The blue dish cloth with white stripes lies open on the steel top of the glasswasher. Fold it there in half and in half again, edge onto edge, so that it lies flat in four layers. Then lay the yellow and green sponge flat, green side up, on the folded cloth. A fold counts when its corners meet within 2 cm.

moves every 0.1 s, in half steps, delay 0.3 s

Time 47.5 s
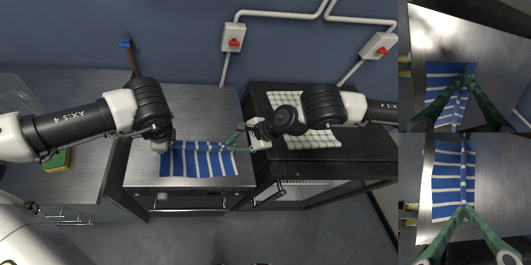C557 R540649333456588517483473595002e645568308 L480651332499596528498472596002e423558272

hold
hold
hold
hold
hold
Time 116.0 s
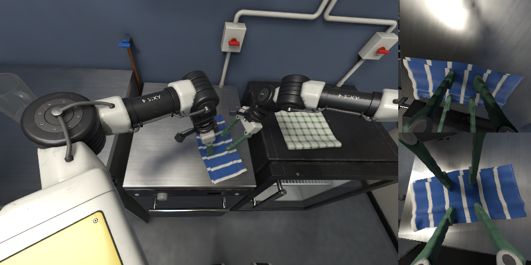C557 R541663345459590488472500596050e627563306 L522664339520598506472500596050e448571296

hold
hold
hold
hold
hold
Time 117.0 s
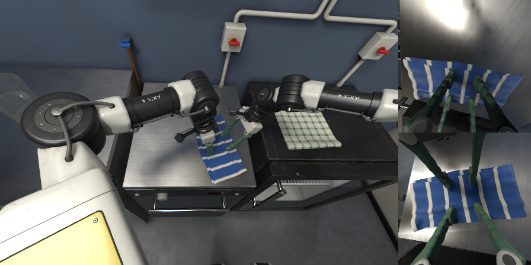C557 R541663345459590488472500596050e627563306 L522664339520598506472500596050e448571296

hold
hold
hold
hold
hold
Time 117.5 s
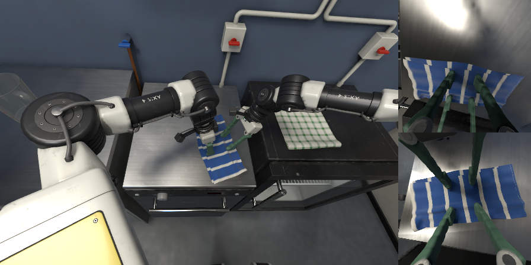C557 R541663345459590488472500596050e627563306 L522664339520598506472500596050e448571296

hold
hold
hold
hold
hold
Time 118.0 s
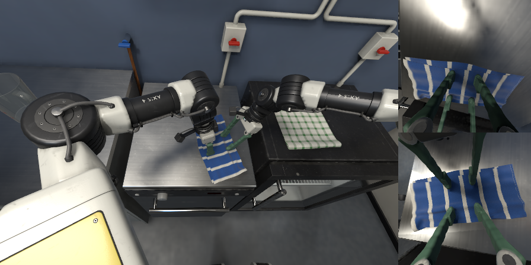C557 R541663345459590488472500596050e627563306 L522664339520598506472500596050e448571296

hold
hold
hold
hold
hold
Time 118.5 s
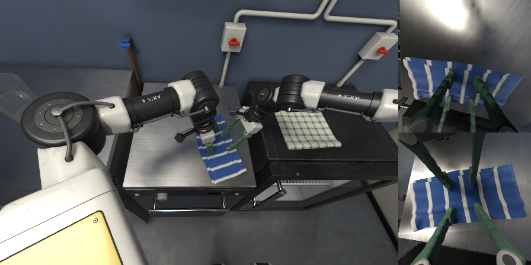C557 R541663345459590488472500596050e627563306 L522664339520598506472500596050e448571296

hold
hold
hold
hold
hold
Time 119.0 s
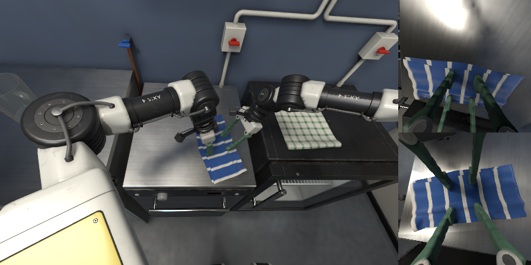C557 R541663345459590488472500596050e627563306 L522664339520598506472500596050e448571296

hold
hold
hold
hold
hold
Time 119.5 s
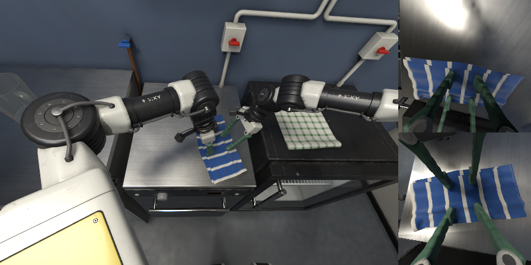C557 R541663345459590488472500596050e627563306 L522664339520598506472500596050e448571296

hold
hold
hold
hold
hold
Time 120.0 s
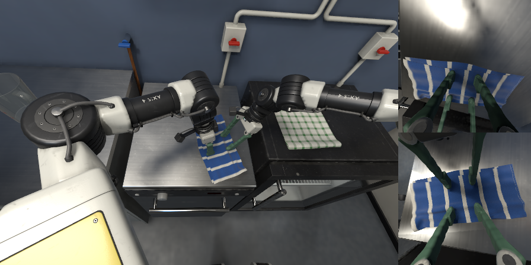C557 R541663345459590488472500596050e627563306 L522664339520598506472500596050e448571296

hold
hold
hold
hold
hold
